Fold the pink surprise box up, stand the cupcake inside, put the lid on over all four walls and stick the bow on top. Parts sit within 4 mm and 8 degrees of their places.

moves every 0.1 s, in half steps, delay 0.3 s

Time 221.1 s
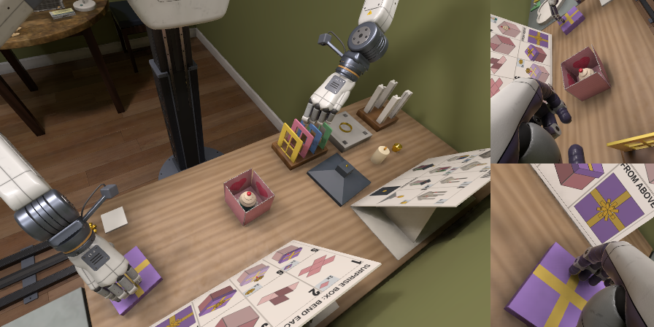C553 R435659286495600505578507438088t515487622i521591625m504591625r488591622l472593608e364570346 L553616376500600500570500571015t517475606i517432608m506456574r490460566l478461560e589515451

Rt500505500
Rt500503500i500498500m500499500
Rt500502500i500499500
Ri500501500
Ri500501500
hold
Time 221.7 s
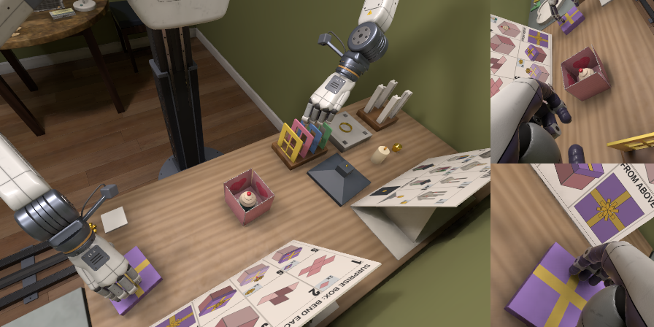C553 R435659286495600505578507438073t515502624i521590625m504591625r488591622l472593608e364570346 L553616376500600500570500571015t517475606i517432608m506456574r490460566l478461560e589515451

hold
Ri500501501m500514500r500511500l500511495
Ri501518496m500519498r499518497l499508496
Ri502518496m501519497r498518496l498506497
Ri502518494m501519495r498518494l497505497
Ri502517492m500516495r498517492
Ri502517491m500513496r499516492l498506497
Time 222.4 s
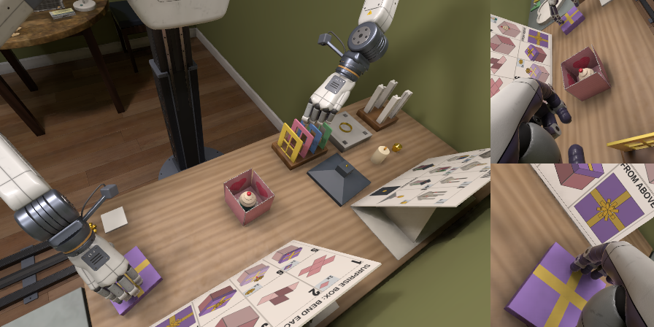C553 R435659286495600505578507438086t515503624i521601624m504606624r487605620l472599605e364570346 L553616376500600500570500571015t517475606i517432608m506456574r490460566l478461560e589515451

Ri502516490m500509497r499511494l498506497
Ri502515489m500506498r499507496l498506496
Ri501511492m500506499r499506497l499505496
Rm500505499r499505497l499505496
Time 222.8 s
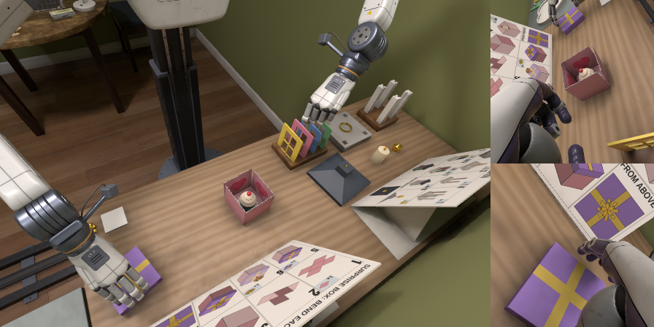C553 R435659286495600505578507438096t515503624i524624614m504626619r485627611l469603603e364570346 L553616376500600500570500571015t517475606i517432608m506456574r490460566l478461560e589515451

Rm500505498
Rm500505498r500502499l498505496
Rt500501500l498505496
Ri500502498l499502499
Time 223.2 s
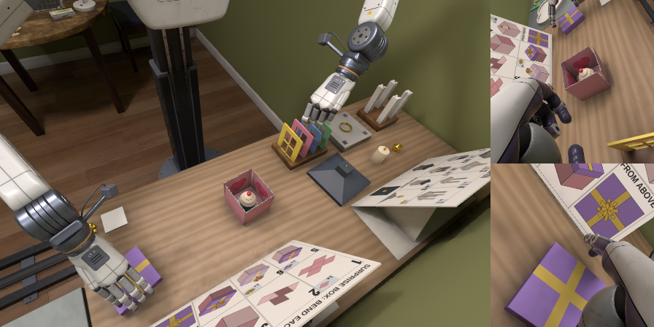C553 R435659286495600505578507438096t515502624i526637604m504634617r484635607l469606601e364570346 L553616376500600500570500571015t517475606i517432608m506456574r490460566l478461560e589515451

R499504503l500502499
R499510503
R498516504i500501498l500502499
R497520502
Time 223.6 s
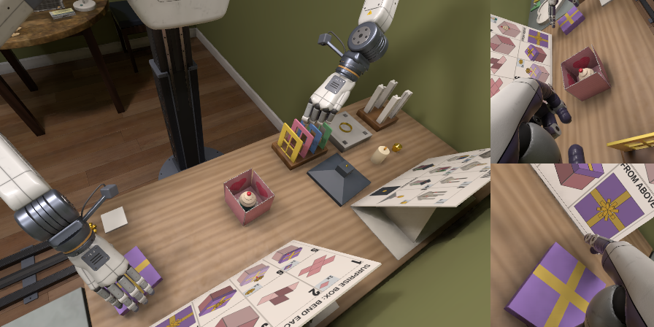C553 R435659286495600505578507438096t515503624i526638603m504638615r484637606l468609600e364570346 L553616376500600500570500571015t517475606i517432608m506456574r490460566l478461560e589515451

R497524502i500499501
R498522501l499501499
R499518503l499501499e507504496
R501514502i500499501
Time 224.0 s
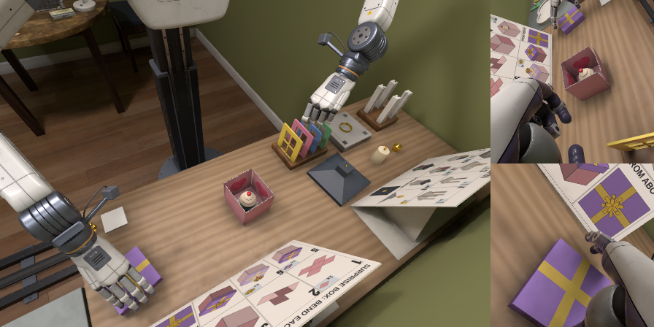C553 R434662286495600505578507438096t515503624i526639601m504638615r484637606l468610598e365572346 L553616376500600500570500571015t517475606i517432608m506456574r490460566l478461560e589515451

R501510502l500503498
R500506500l500503498
R500504500
Rl499501499
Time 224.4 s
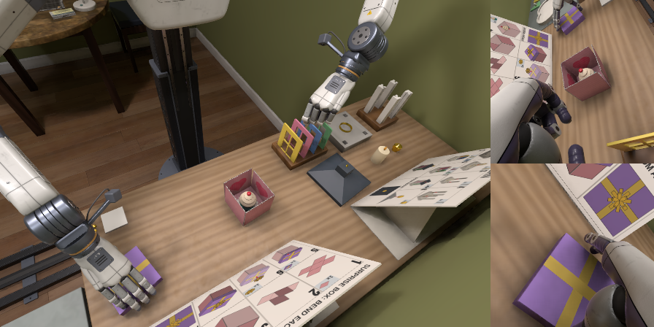C553 R434665287495600505578507438096t515503624i526638604m504638615r484637606l467611597e366573346 L553616376500600500570500571015t517475606i517432608m506456574r490460566l478461560e589515451

Rl499501499
hold
Rm500495503
hold
Rm500495503
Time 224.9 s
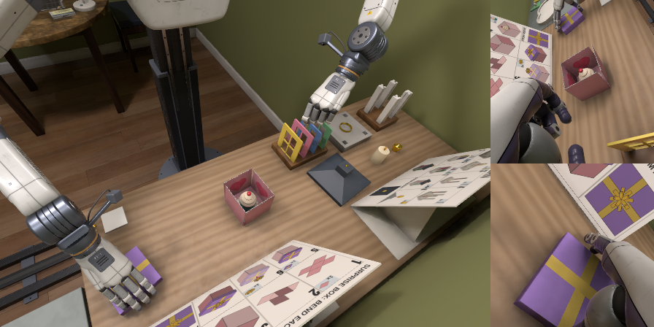C553 R434666287495600505578507438096t515503624i526638604m504638615r484637606l466613596e366573346 L553616376500600500570500571015t517475606i517432608m506456574r490460566l478461560e589515451

Rm500495503
Rm500495503
Rm500495503
Rm500494503
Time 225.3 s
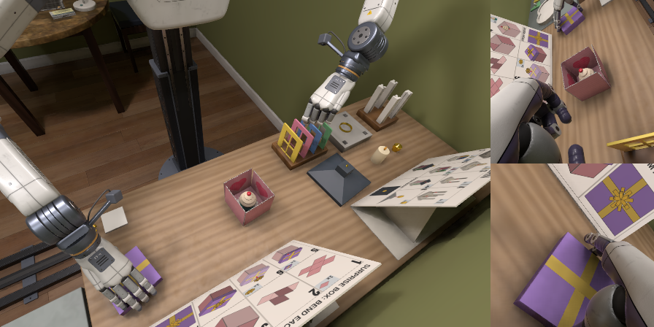C553 R434666287495600505578507438096t515503624i526638604m504633618r484637606l466614596e366573346 L553616376500600500570500571015t517475606i517432608m506456574r490460566l478461560e589515451

Rm499494503
Rm499494502
Rm499494502
Rm499494502
Rm500494502
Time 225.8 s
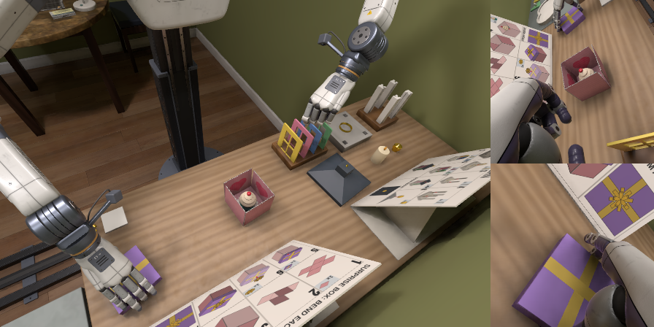C553 R434666287495600504578507438096t515502624i526638604m504626622r484637606l466614596e366573346 L553616376500600500570500571015t517475606i517432608m506456574r490460566l478461560e589515451

hold
Rm501495502
hold
R500498500
R499496498
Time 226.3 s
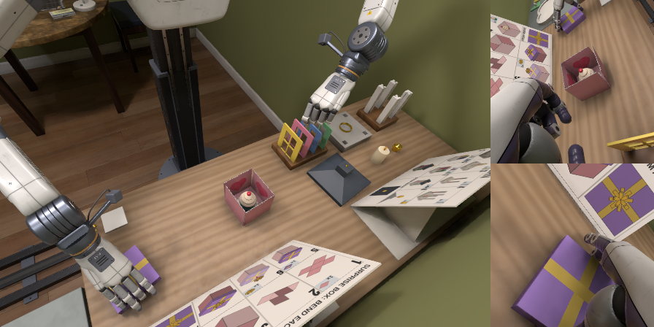C553 R434666287495600504578507438096t515501624i526638604m503623623r484637606l466614595e366573346 L553616376500600500570500571015t517475606i517432608m506456574r490460566l478461560e589515451

R499492498
R500490500
R500490500
R502492499
R502494499
hold
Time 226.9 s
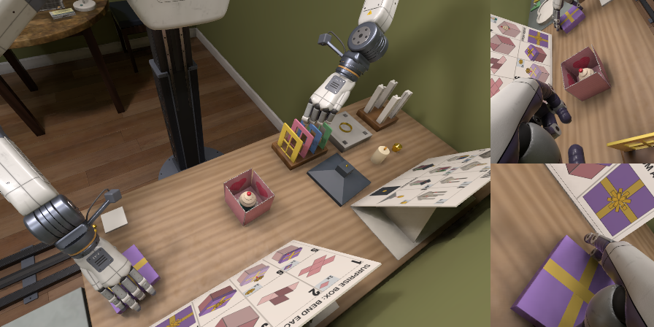C553 R434665286495600505578507438096t515500624i526638604m503622623r484637606l466614595e366573346 L553616376500600500570500571015t517475606i517432608m506456574r490460566l478461560e589515451

hold
hold
hold
hold
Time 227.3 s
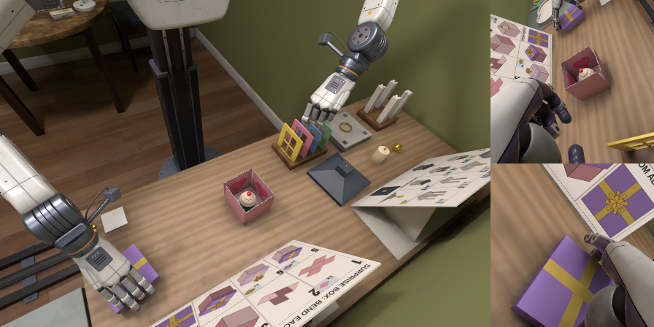C553 R434664286495600505578507438096t515500624i526638604m503622623r484637606l466614595e365572346 L553616376500600500570500571015t517475606i517432608m506456574r490460566l478461560e589515451

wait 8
R501490502
R502478503
R507464507
R512458514
R520454520
R527454523
R536456529500502500500
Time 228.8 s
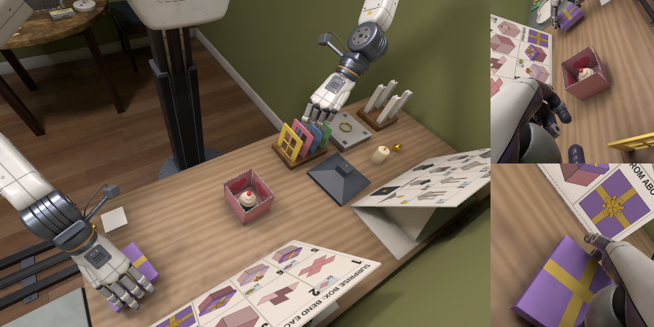C553 R435660287495600504578507438096t515500624i526638604m503622623r484637606l466614595e364570346 L553616376500600500570500571015t517475606i517432608m506456574r490460566l478461560e589515451

R539462534499502498500
R543468536499504498500
R546472537499504498500
R549474538499504498500
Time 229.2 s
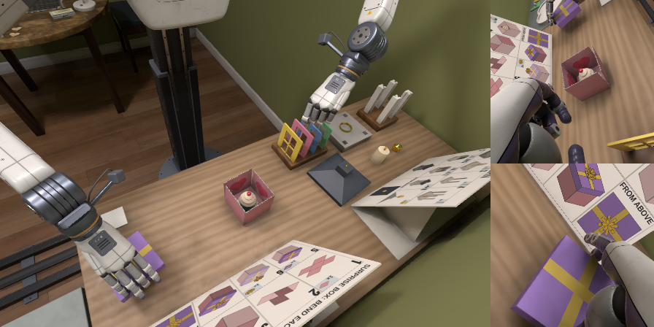C553 R440651291495600504578507437096t515500624i526638604m504622623r484637606l466614595e361567346 L553616376500600500570500571015t517475606i517432608m506456574r490460566l478461560e589515451

R546476537499504498500
R547478536499504498500
R551478538498506497500
R552480540
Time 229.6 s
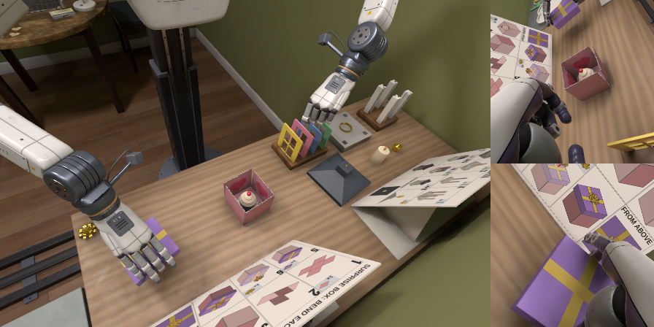C553 R449645299496600503576505435096t515500624i526638604m504622623r484637606l466614595e362568346 L553616376500600500570500571015t517475606i517432608m506456574r490460566l478461560e589515451

R554482539497504499500e526518492
R556484538497504499500
R555488536497506499500
R554490539499504498500
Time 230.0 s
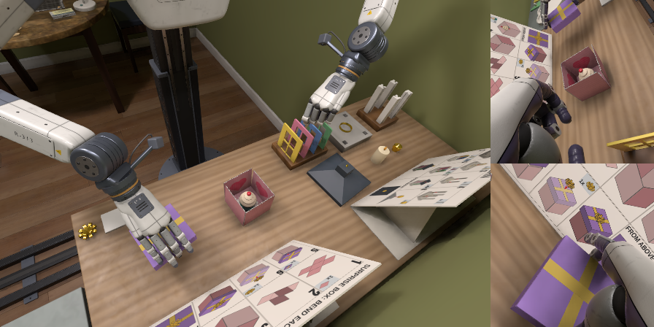C553 R458641306498600502574503433096t515500624i526638604m504622623r484637606l466614595e365572346 L553616376500600500570500571015t517475606i517432608m506456574r490460566l478461560e589515451

R552490540498504497500
R551490541498504497500
R552492543498506497500
R553494544
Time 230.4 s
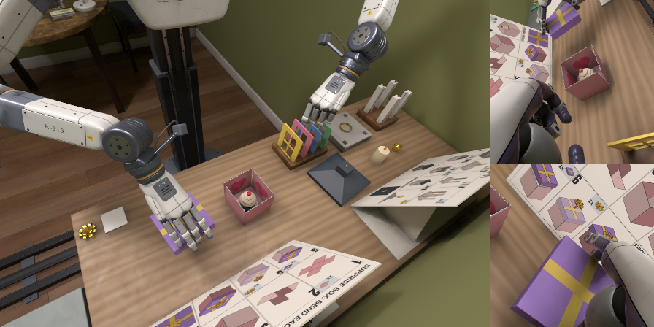C553 R469638313498600501572502430096t515500624i526638604m504622623r484637606l466614595e371577345 L553616376500600500570500571015t517475606i517432608m506456574r490460566l478461560e589515451

R555494543497504499500
R554496541497504499500e549526499
R552498543497506499500
R549500542499506498500
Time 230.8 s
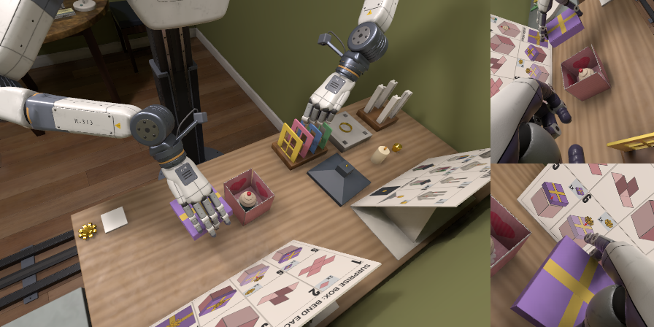C553 R479637321500600499569499428096t515500624i526638604m504622623r484637606l466614595e379583345 L553616376500600500570500571015t517475606i517432608m506456574r490460566l478461560e589515451

R551500541499504498500
R551500538498504497500
R555502536496504498500
R555506536
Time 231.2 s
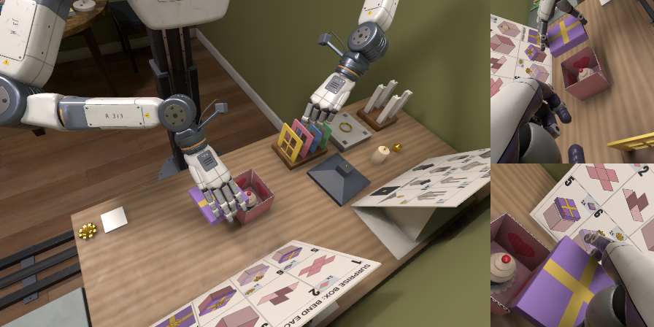C553 R489636329501600497567497425096t515500624i526638604m504622623r484637606l466614595e389588346 L553616376500600500570500571015t517475606i517432608m506456574r490460566l478461560e589515451

R552510533e557518510
R546514530500502500500
R538516525
R526516518
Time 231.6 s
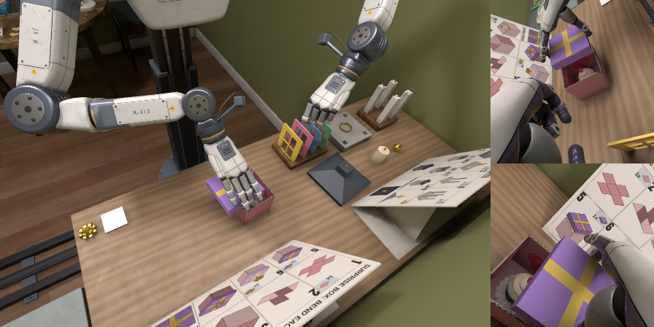C553 R500637337502600496565495424096t515500624i526638604m504622623r484637606l466614595e400594348 L553616376500600500570500571015t517475606i517432608m506456574r490460566l478461560e589515451

R517514511
R508508504
hold
hold
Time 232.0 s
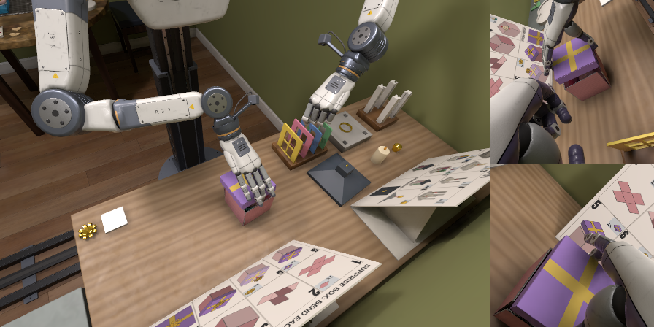C553 R508640342502600496564496423096t515500624i526638604m504622623r484637606l466614595e408597350 L553616376500600500570500571015t517475606i517432608m506456574r490460566l478461560e589515451

hold
R498502501
R495502503
R493504504
R493504504
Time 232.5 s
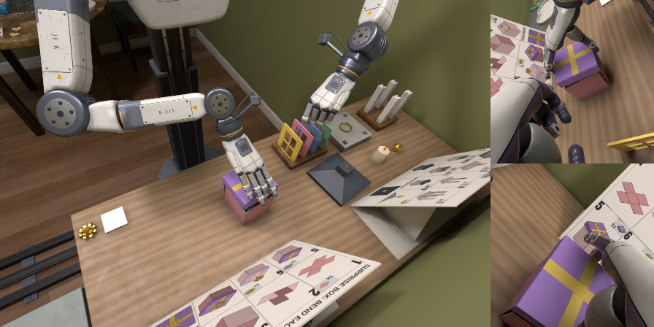C553 R509641342502600496564495423096t515500624i526638604m504622623r484637606l466614595e409598351 L553616376500600500570500571015t517475606i517432608m506456574r490460566l478461560e589515451

R495506503
R498506501
R500508500
R500512500
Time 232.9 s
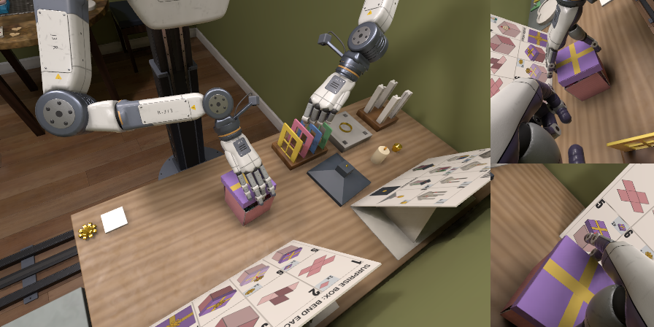C553 R508641343502600496564495423096t515500624i526638604m504622623r484637606l466614595e408598351 L553616376500600500570500571015t517475606i517432608m506456574r490460566l478461560e589515451

R500512500
R500508500
hold
R500502500
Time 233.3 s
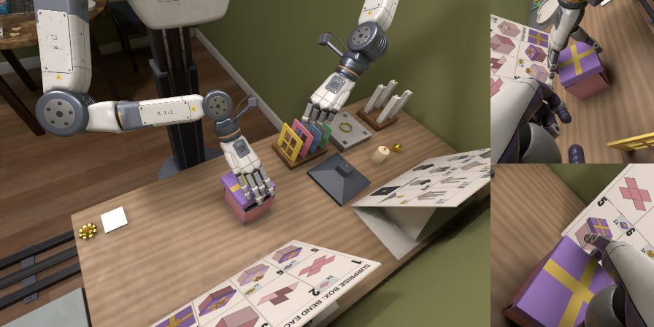C553 R508643343502600496564495423096t515500624i526638604m504622623r484637606l466614595e408598352 L553616376500600500570500571015t517475606i517432608m506456574r490460566l478461560e589515451

hold
hold
hold
R501498497
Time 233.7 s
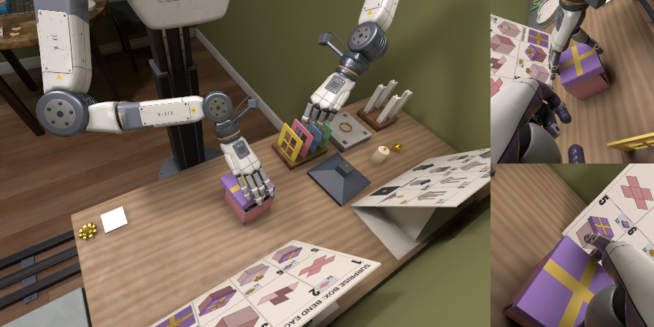C553 R508644343502600496564495423096t515500624i526638604m504622623r484637606l466614595e407599352 L553616376500600500570500571015t517475606i517432608m506456574r490460566l478461560e589515451

R502500496
R504500495
R506500494
R506498491
R506500491
R506500494
